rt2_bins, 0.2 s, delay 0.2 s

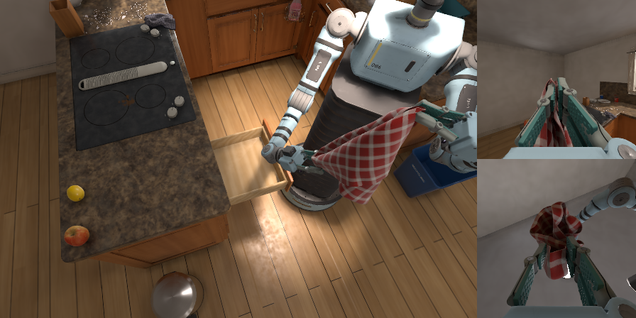R 504 -83 1237, 19 74 64, -97 23 3, 35. L 497 18 1556, 16 -95 26, -99 -17 -1, 3. Camera 923 -159 1970, -39 -20 -90, -45 89 0

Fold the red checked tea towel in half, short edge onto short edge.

0 128 128 128 128 128 128 215 128 128 128 128 128 128 255
